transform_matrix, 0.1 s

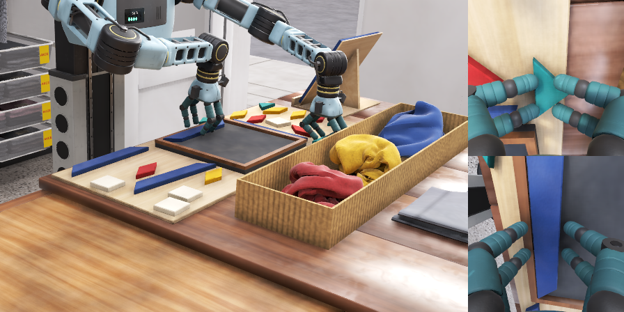R 323 11 44, -16 3 -99, 99 0 -16, 39, tips 19 -28 131, 19 28 131, -19 28 131, -19 -27 131. L 593 218 10, 0 0 -100, 100 -4 0, 13, tips 19 15 109, 19 -15 109, -19 -15 109, -19 14 109. Base. Camera 1428 -1368 594, -55 77 -34, 80 60 5
right matrix: 0.001 0.987 -0.163 0.323 1.000 0.004 0.031 0.011 0.031 -0.163 -0.986 0.044; gripper: 0.039; thumb: 0.019 -0.028 0.131; index: 0.019 0.028 0.131; middle: -0.019 0.028 0.131; ring: -0.019 -0.027 0.131
left matrix: 0.045 0.999 0.005 0.593 0.999 -0.045 0.002 0.218 0.002 0.005 -1.000 0.010; gripper: 0.013; thumb: 0.019 0.015 0.109; index: 0.019 -0.015 0.109; middle: -0.019 -0.015 0.109; ring: -0.019 0.014 0.109
base: 0.000 0.000 0.000

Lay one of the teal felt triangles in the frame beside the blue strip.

right matrix: 0.002 0.987 -0.163 0.323 1.000 0.003 0.031 0.011 0.031 -0.163 -0.986 0.054; gripper: 0.040; thumb: 0.019 -0.027 0.131; middle: -0.019 0.027 0.131; ring: -0.019 -0.028 0.131
left matrix: 0.044 0.999 0.005 0.593 0.999 -0.044 0.002 0.218 0.002 0.005 -1.000 0.017; gripper: 0.000; thumb: 0.019 0.011 0.106; index: 0.019 -0.009 0.105; middle: -0.019 -0.009 0.105; ring: -0.019 0.009 0.105
